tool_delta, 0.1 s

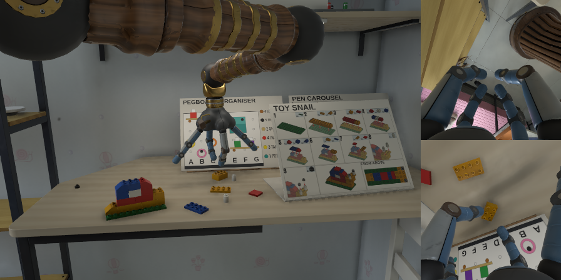R 17 298 1004, 2 100 3, -37 -2 93, 46, tips 0 -33 179, 146 0 158, 0 33 179, -145 0 158. L -800 79 756, 0 100 0, 99 0 -17, 30, tips 0 25 178, 25 0 178, 0 -25 178, -25 0 178. Camera 374, 0 23 97, 100 2 0

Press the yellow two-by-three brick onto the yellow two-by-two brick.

R498498504499498471501t500500500i500500500m500500500r500500500 L500500500500500500501i500500500m500500500r500500500
